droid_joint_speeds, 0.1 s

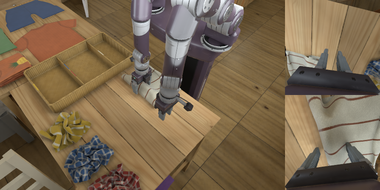R joints -36 34 58 89 40 0 -93, 286 -28 32, -1 -1 -100, -100 2 1, 84. L joints 3 54 -8 133 32 0 -126, 369 206 116, 1 0 -100, 100 0 1, 30. Torso joints 810. Base. Camera 743 462 831, -42 -44 -79, -72 69 -1

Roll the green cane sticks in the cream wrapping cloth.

[0.00, 0.08, 0.18, -0.26, -0.02, 0.00, 0.02, 0.11, 0.00, 0.00, 0.00, 0.00, 0.01, 0.00, -0.01, 0.68, 0.000, 0.000, 0.000, 0.00]
